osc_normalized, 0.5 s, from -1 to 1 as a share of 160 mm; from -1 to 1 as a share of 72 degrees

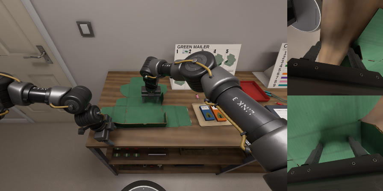R 624 -42 15, 4 0 -100, 1 -100 0, 75. L 388 158 29, 6 -26 -97, 100 3 5, 75. Base. Head 0 49. Camera 124 0 633, 66 0 -75, 0 -100 0

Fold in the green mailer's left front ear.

[0.000, 0.000, 0.000, 0.000, 0.000, 0.000, -0.36, 0.319, -0.178, -0.014, -0.081, 0.033, -0.011, -0.36, 0.000, 0.000, 0.000, 0.000, 0.000]
